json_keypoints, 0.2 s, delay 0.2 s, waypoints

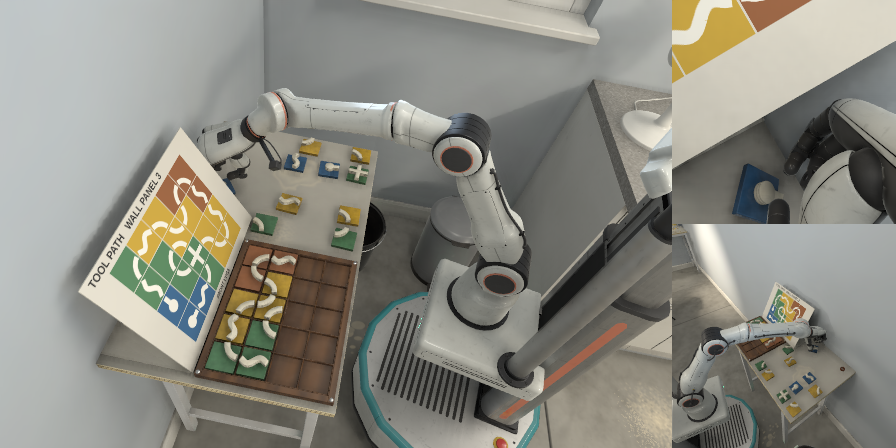R 816 27 38, 18 -19 -97, 84 55 5, 17, tips 24 40 154, 25 94 156, 9 62 106, -14 57 94, -31 55 84. Base. Camera 312 757 930, 14 -62 -77, -93 -35 11
{"arm": {"points": [794.2, 49.4, 154.1, 800.4, 16.9, 37.3, 831.5, 37.3, 39.2], "thumb": [24.5, 39.5, 154.5], "index": [24.5, 94.0, 156.2], "middle": [9.2, 62.1, 105.5], "ring": [-14.0, 57.0, 93.7], "little": [-30.6, 55.2, 84.2]}, "base": [0.0, 0.0, 0.000]}

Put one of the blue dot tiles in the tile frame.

{"arm": {"points": [794.5, 49.9, 150.8, 801.5, 18.0, 33.9, 831.9, 37.9, 36.0], "thumb": [24.7, 39.7, 154.0], "index": [24.5, 93.9, 156.1], "middle": [9.2, 62.2, 105.7], "ring": [-14.0, 57.0, 93.3], "little": [-30.0, 54.8, 83.8]}, "base": [0.3, 0.0, 0.000]}
